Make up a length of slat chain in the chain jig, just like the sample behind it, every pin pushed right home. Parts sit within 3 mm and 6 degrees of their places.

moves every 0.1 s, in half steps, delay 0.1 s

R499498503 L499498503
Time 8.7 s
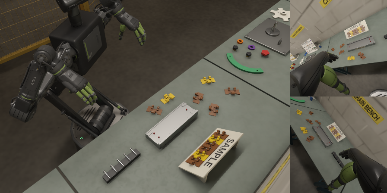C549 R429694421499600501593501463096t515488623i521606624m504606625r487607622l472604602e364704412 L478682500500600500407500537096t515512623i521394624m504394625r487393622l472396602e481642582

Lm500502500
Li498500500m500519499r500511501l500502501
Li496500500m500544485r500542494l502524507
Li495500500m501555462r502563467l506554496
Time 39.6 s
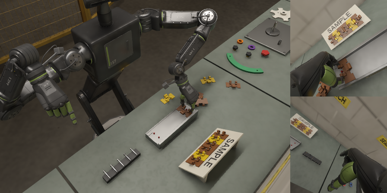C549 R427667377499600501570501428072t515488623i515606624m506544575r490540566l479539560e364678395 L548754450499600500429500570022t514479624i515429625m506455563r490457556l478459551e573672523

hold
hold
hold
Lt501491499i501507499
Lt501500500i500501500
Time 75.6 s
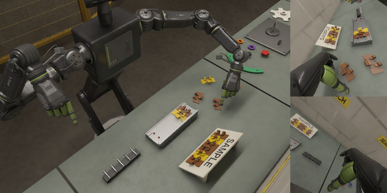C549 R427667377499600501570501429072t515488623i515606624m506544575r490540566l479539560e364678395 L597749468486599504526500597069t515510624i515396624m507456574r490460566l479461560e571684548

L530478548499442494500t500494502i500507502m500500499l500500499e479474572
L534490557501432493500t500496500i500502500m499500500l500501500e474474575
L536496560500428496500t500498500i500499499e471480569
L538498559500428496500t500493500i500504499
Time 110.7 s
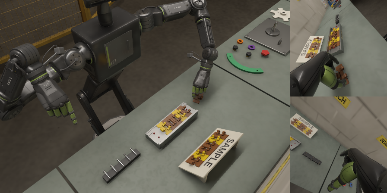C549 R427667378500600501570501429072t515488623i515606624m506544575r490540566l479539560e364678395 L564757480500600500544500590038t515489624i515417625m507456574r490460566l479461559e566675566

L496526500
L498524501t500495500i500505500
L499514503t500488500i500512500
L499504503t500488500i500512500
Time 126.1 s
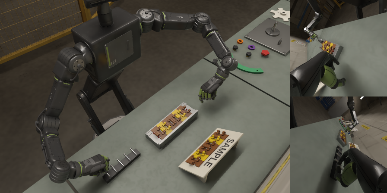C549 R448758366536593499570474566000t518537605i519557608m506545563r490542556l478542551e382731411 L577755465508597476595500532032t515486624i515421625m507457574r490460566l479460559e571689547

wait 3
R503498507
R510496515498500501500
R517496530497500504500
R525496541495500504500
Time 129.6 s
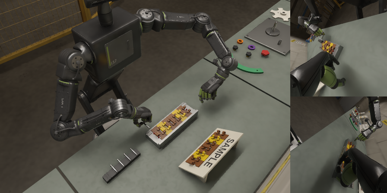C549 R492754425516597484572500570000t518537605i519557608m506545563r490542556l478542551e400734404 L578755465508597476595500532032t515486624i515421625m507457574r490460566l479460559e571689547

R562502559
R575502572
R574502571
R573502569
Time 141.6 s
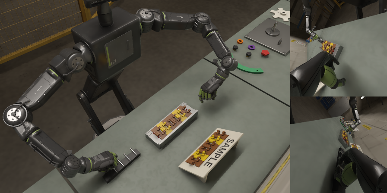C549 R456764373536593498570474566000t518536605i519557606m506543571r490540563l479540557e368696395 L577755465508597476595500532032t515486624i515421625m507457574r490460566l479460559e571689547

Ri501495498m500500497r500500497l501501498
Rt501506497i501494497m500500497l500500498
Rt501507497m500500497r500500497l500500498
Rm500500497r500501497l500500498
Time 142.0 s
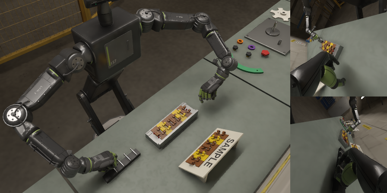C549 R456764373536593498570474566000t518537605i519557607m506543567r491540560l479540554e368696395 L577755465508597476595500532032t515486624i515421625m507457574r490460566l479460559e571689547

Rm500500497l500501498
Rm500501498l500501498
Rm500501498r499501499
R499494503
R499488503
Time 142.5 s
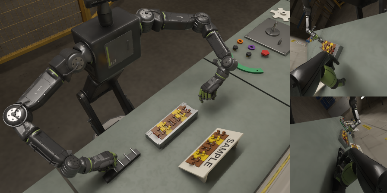C549 R456764373536593498570474566000t518537606i519557607m506544564r490541557l479541552e368696395 L577755465508597476595500532032t515486624i515421625m507457574r490460566l479460559e571689547

R499478503m500501500r500501499l500501499
R499472503
R498474501
R500480500
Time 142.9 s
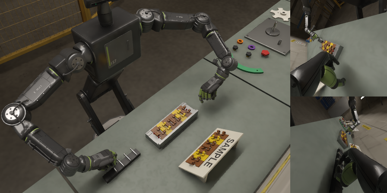C549 R456760374536593498570474566000t518537606i519557607m506545563r490542556l478542551e367694395 L577755465508597476595500532032t515486624i515421625m507457574r490460566l479460559e571689547

hold
hold
hold
hold
hold
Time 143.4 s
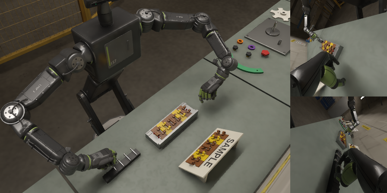C549 R456758373536593498570474566000t518537606i519557607m506545563r490542556l478542551e367692395 L577755465508597476595500532032t515486624i515421625m507457574r490460566l479460559e571689547

R503496510
R507496519498500501500
R515496531495500503500
R524494544493502503500
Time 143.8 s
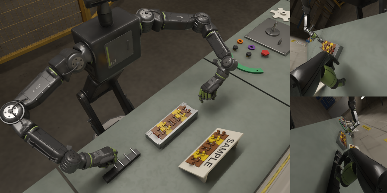C549 R457758376535593497570475567000t518537606i519557607m506545563r490542556l478542551e366692395 L577755465508597476595500532032t515486624i515421625m507457574r490460566l479460559e571689547

R534492561491502504500
R543492575487500506500
R548492586486500507500
R552492593487502504500
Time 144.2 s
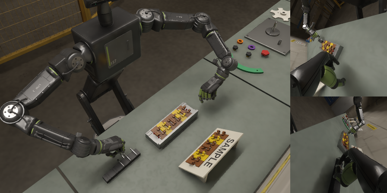C549 R465757389531594490572484568000t518537606i519557607m506545563r490542556l478542551e366691395 L577755465508597476595500532032t515486624i515421625m507457574r490460566l479460559e571689547

R553492595487502504500e532536489
R554492594486502507500e547554486
R556492588487502506500
R561494584488502503500
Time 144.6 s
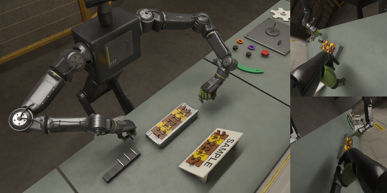C549 R477755409527594480572494569000t518537606i519557607m506545563r490542556l478542551e373699393 L577755465508597476595500532032t515486624i515421625m507457574r490460566l479460559e571689547

R565496579492502502500
R569500578494502501500
R572502576
R575502572
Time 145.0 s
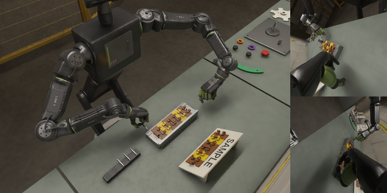C549 R492755426525593474573499568000t518537606i519557607m506545563r490542556l478542551e392718393 L578755465508597476595500532032t515486624i515421625m507457574r490460566l479460559e571689547

R576504570498500501500
R574504566
R571504563
R565502560
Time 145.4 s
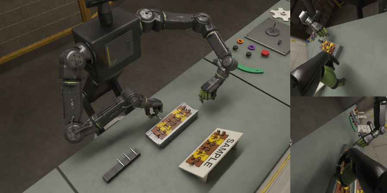C549 R509756441524593474573501568000t518537606i519557607m506545563r490542556l478542551e416731399 L578755465508597476595500532032t515486624i515421625m507457574r490460566l479460559e571689547

R553502550
R541500538
R525500524
R513500514
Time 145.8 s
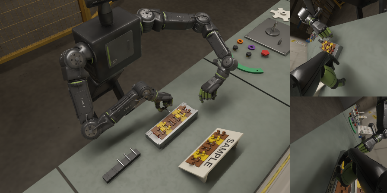C549 R520757450524593473573501568000t518537606i519557607m506545563r490542556l478542551e432735407 L578755465508597476595500532032t515486624i515421625m507457574r490460566l479460559e571689547

R505500506
hold
hold
hold
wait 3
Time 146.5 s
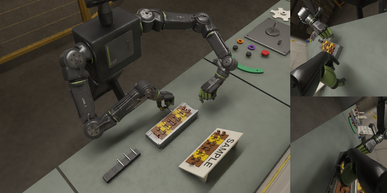C549 R522757452524593474573500568000t518537606i519557607m506545563r490542556l478542551e434736408 L578755465508597476595500532032t515486624i515421625m507457574r490460566l479460559e571689547

R495498498
hold
hold
Rt499506496r500501499
hold
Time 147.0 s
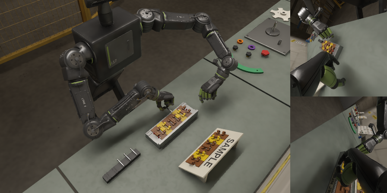C549 R521758451524593474573500568000t518537606i519557607m506545563r490542556l478542551e434736408 L578755465508597476595500532032t515486624i515421625m507457574r490460566l479460559e571689547

hold
R497498499503500501500
R499498498506498504500
R499500498508496507500
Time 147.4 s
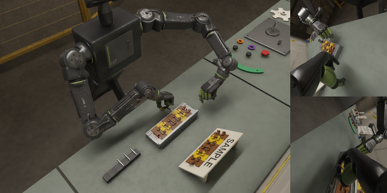C549 R522758451524594474573500568000t517537605i519557607m506545563r490543555l478542551e434736408 L578755465508597476595500532032t515486624i515421625m507457574r490460566l479460559e571689547

R501500497512496510500
R501500497512496512500
R502500499512496510500
R500500500509496509500
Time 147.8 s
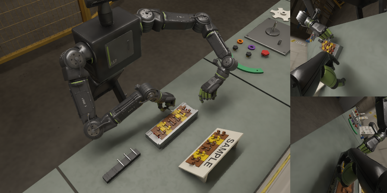C549 R522758451518597482571500570000t517537605i519557607m506545563r490543555l478542551e436734407 L578755465508597476595500532032t515486624i515421625m507457574r490460566l479460559e571689547

R499498498507496505500
hold
hold
hold
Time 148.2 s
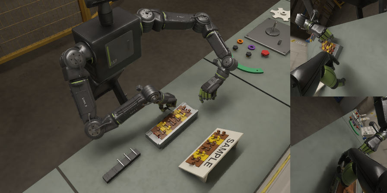C549 R522758451514598488569499572000t517537605i519557607m506545563r490543555l478542551e437733406 L578755465508597476595500532032t515486624i515421625m507457574r490460566l479460559e571689547

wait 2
R497498499500502500500
R497500499t501506497i501493497
R497500499500504500500
R496500500500506500500
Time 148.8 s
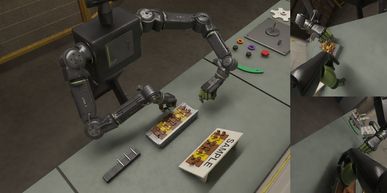C549 R522758451514598488570499571000t517537605i519557607m506545563r490543555l478542551e437733406 L578755465508597476595500532032t515486624i515421625m507457574r490460566l479460559e571689547

R496500502500506500500
R498500501500504500500
R497500499501504502500
R497500499501506502500
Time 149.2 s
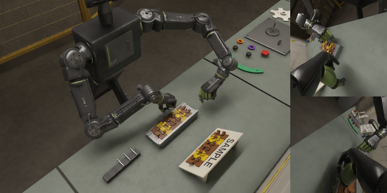C549 R522759451513598487573499569000t517537605i519557607m506545563r490543555l478542551e436734407 L578755465508597476595500532032t515486624i515421625m507457574r490460566l479460559e571689547

R497500499500506500500
R496500502500506500500
R496500500
R497500499502502499500
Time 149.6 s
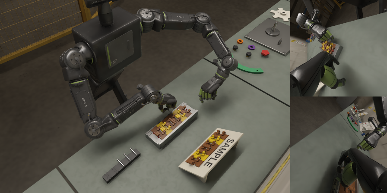C549 R522759451511598487576500565000t517537605i519556607m506545563r490543555l478542551e436734407 L578755465508597476595500532032t515486624i515421625m507457574r490460566l479460559e571689547

hold
hold
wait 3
R498496501
R498496501501500502500
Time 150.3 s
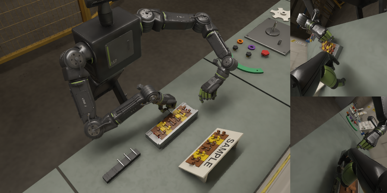C549 R522760451511599488576499565000t517537605i519556607m506545563r490543555l478542551e436735408 L578755465508597476595500532032t515486624i515421625m507457574r490460566l479460559e571689547

hold
R499496498503502501500t502506497
hold
R499498498501500502500
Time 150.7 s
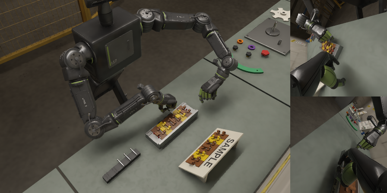C549 R522759451510599489577499564000t517537605i519556607m506545563r490543555l478542551e436735407 L578755465508597476595500532032t515486624i515421625m507457574r490460566l479460559e571689547

R501498497
R501498497
R503498496
R504498494
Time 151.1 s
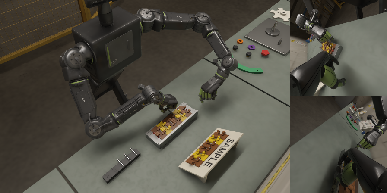C549 R523759450509599489577500564000t518537605i519556607m506545563r490543555l478542551e437734407 L578755465508597476595500532032t515486624i515421625m507457574r490460566l479460559e571689547

R505496491
R507496488
R513498485
R514498482
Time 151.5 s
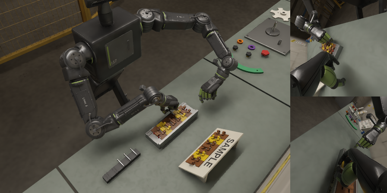C549 R525759448509599489577500564000t518537605i519556607m506545563r490543555l478542551e438733407 L578755465508597476595500532032t515486624i515421625m507457574r490460566l479460559e571689547

R514496482
R514496482t501505498i501495497
R508498489t500502499i500498499
Rt500499500i500501500
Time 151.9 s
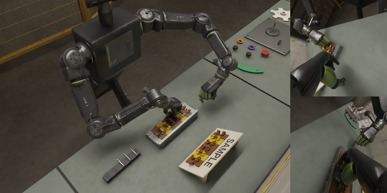C549 R528759444509599489577500564000t518537605i519556607m506545563r490543555l478542551e440732406 L578755465508597476595500532032t515486624i515421625m507457574r490460566l479460559e571689547

Rt500496501i500503500
Rt500496500i499504500
R497498499i499504500r500500501
Rm500499505r500499502l500499501
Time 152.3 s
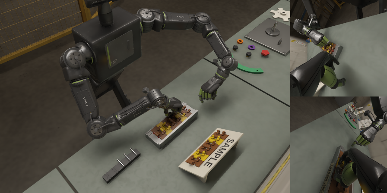C549 R528759444509599489577500564004t518533606i518560607m506545563r490543555l478542551e440732406 L578755465508597476595500532032t515486624i515421625m507457574r490460566l479460559e571689547

Rm500500506r500498506l501498505
R496498502499500498500t500499501m500500506r500499504l500498504
R489498510492500493500m500500503r500499506l501498506
R484498517485500487500t500504501i501496501m500499506r500499506l500499505
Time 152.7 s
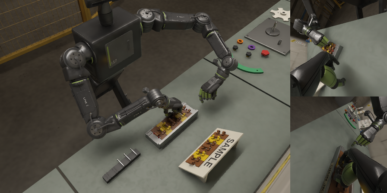C549 R528759444510599488577500564006t518532606i518562607m506545569r490541561l478540555e440732406 L578755465508597476595500532032t515486624i515421625m507457574r490460566l479460559e571689547

R486498516484502486500t500502499i500498499m500499504r500499504
R491498509486502489500t500504500i501496500m500499503r500500502l500500502
R500498500i500495500m500500501
R507498492i500496501
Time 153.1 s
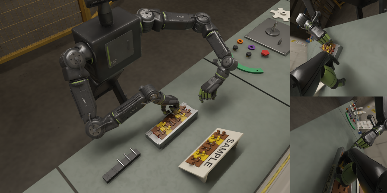C549 R527759446519596477577500564000t518535606i519558608m506543574r490540566l478539560e437734407 L578755465508597476595500532032t515486624i515421625m507457574r490460566l479460559e571689547

R511498486t499502500i500495500
R511498486t500502500i501495500
R506498490t500503500
R504498494t500504500
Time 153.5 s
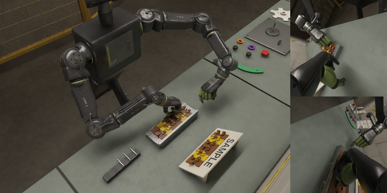C549 R529759444518596477577501564000t518538607i519552608m506543574r490540566l478539560e438733407 L578755465508597476595500532032t515486624i515421625m507457574r490460566l479460559e571689547

R503498496t500504500
R499498498t500500499i500499499
R493494503t500503497i500496497m500500499r500500499l500500499
R486490509t501506496i501493496m500500497r500500497l501500497
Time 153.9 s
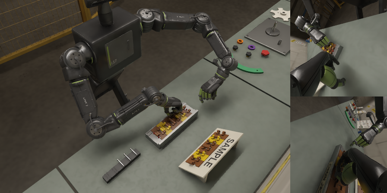C549 R530759443518596477577500564000t518539607i519552608m506544574r490540566l478539560e439733406 L578755465508597476595500532032t515486624i515421625m507457574r490460566l479460559e571689547

R481478507t501508496i502492495
R474468497501500497500m500500498
R456476468503498496500t501505497i501496497
R435494438505498496500t500501499i500502499m500500502r500500502l500500501
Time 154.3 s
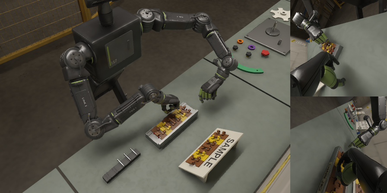C549 R526754443520595478577499564000t518540606i519550607m506544571r490540563l479539557e437732405 L578755465508597476595500532032t515486624i515421625m507457574r490460566l479460559e571689547

R420502419508498494500t500497500i499506500l500500502
R412502411508496494500t500496501i499507501m500500502
R410504410508496494500m500500502r500500502
R411504412508498494500t500497500i499504500l500500501
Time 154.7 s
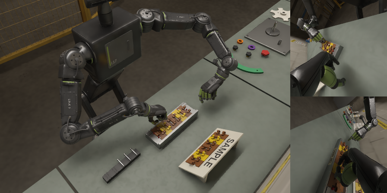C549 R508755426524595483575492565000t517537606i519556608m507544573r490540565l479539559e414728396 L577755465508597476595500532032t515486624i515421625m507457574r490460566l479460559e571689547

R412504410508498494500t500498500i500502500
R412504410508496494500t500497500i500503500
R412506410508496494500
R412504411508498494500t500498500i499502500
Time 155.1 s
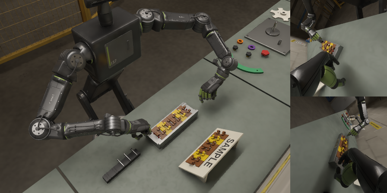C549 R489756407529595489573485566003t517534606i518560608m507544575r491540566l479539559e387714393 L578755465508597476595500532032t515486624i515421625m507457574r490460566l479460559e571689547

R412504411508498494500
R414504415508496494500t500498500i500502500
R424504426506496495500
R437502439506496495500i500501500
